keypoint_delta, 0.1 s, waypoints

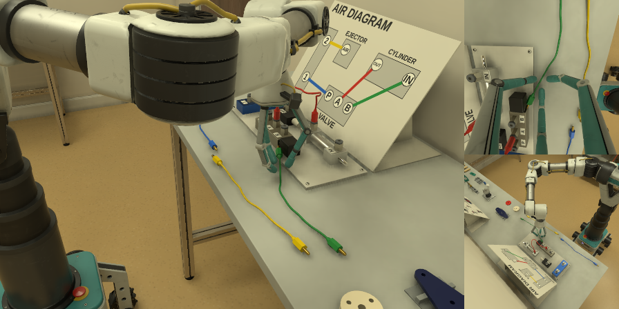R 97 469 726, 12 99 -2, -99 12 11, 25, tips 0 -18 200, 16 9 199, -16 10 200. Base. Camera 494, 0 52 85, 100 0 0

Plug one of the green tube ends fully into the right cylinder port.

R499514499505500500496501502t500499500i500500501m500500500 B500500500
